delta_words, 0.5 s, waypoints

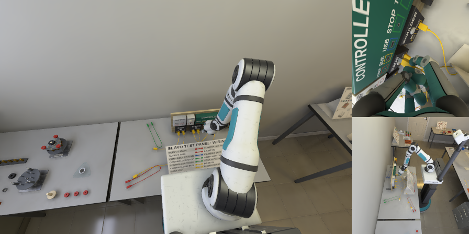R 233 894 551, -10 91 41, -38 34 -86, 21, tips 0 32 87, 12 -7 145, -2 -9 125, -10 9 145, 18 5 103. Base. Camera 1857, 0 80 60, 100 0 0

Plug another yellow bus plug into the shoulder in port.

R right 43 down 78 away 17 tipaway 2 cw 7 tipleft 2 close 1t500496512i483510488m491493483r514487488l503502488 B500500500
